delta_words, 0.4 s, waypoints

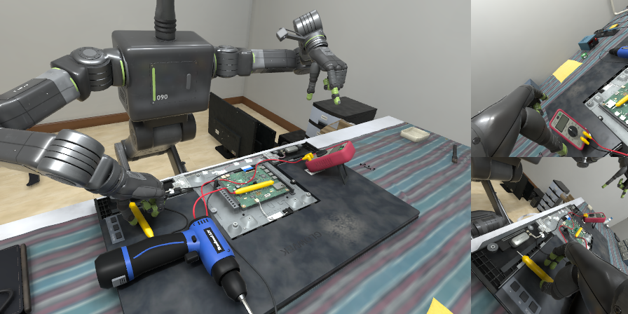R -169 429 427, 0 100 0, 68 0 74, 31, tips 15 24 124, 24 70 126, 6 70 126, -10 41 66, -21 39 60. L 263 226 709, 10 97 -24, -39 26 89, 69, tips 15 12 123, 15 -101 125, 6 -43 74, -10 -40 66, -21 -39 60. Camera 477, 4 53 85, 100 -8 0

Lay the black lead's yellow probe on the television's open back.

R left 4 up 25 near 1 cw 1 open 9t501496500i500503500m500503500l500500500 L right 0 open 1t500501499i500496498m500500500r500500499l500500500
